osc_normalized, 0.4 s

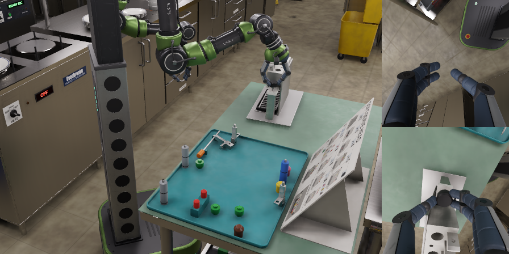R 481 -262 1075, -2 1 -100, -93 38 2, 22, tips 0 -24 145, 12 16 146, -12 16 146. L 249 227 911, 19 1 -98, -98 -4 -19, 20, tips 0 19 145, 12 -18 147, -12 -18 147. Base. Camera -266 -1610 1772, 25 82 -51, 96 -29 0

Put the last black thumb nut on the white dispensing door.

[0.001, 0.001, -0.058, 0.000, 0.000, 0.000, 0.88, 0.000, 0.000, 0.000, 0.000, 0.000, 0.000, 0.000, -0.007, -0.006, 0.000, 0.000, 0.000, 0.000, 0.000, 0.000, 0.67, 0.000, 0.000, 0.000, 0.000, 0.000, 0.000, 0.000, 0.000, 0.000, 0.000, 0.000, 0.000]
